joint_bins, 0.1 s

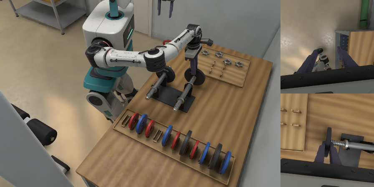R joints 104 13 -98 80 92 -87 84, 538 -38 121, 20 -6 -98, -28 -96 0, 15. L joints 108 103 -83 119 -81 113 -82, 270 481 157, 0 0 -100, 98 -17 0, 75. Torso joints 333. Base. Camera 470 -989 988, -17 63 -76, 97 25 -1

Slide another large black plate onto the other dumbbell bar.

128 129 128 129 128 128 128 0 128 128 128 128 128 128 128 149 128 128 128 128
